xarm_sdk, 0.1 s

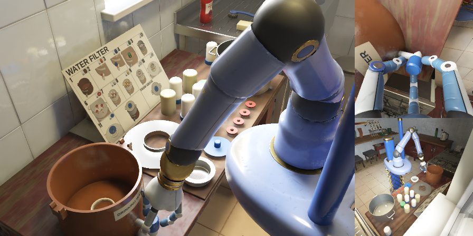R 252 348 82, 21 23 -95, -96 22 -15, 39, tips 0 -28 147, 24 14 147, -24 14 147. Base. Camera -144 671 805, 54 -57 -62, -73 -68 -1
arm.set_servo_cartesian([251.8, 347.5, 82.3, -170.8, 15.4, -100.6])
arm.set_gripper_position(235)
arm.move_thumb(0.0, -27.7, 146.9)
arm.move_index(24.1, 13.6, 147.0)
arm.move_middle(-24.0, 13.6, 146.9)
base.move(0.0, 0.0, 0.0)

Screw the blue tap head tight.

arm.set_gripper_position(110)
arm.move_thumb(0.0, -18.6, 145.3)
arm.move_index(14.8, 8.3, 144.4)
arm.move_middle(-15.0, 8.4, 144.4)
base.move(0.0, 0.1, 0.0)
